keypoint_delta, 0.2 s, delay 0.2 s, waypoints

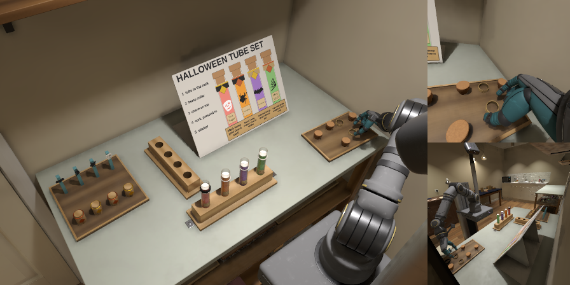R 514 915 906, -49 87 12, 24 0 97, 28, tips 13 11 104, 13 67 105, 5 36 62. Base. Camera 960, 0 74 67, 100 0 0

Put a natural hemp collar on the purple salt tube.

R499524507500500495502500504t500500500i500500500m500500500 B500500500
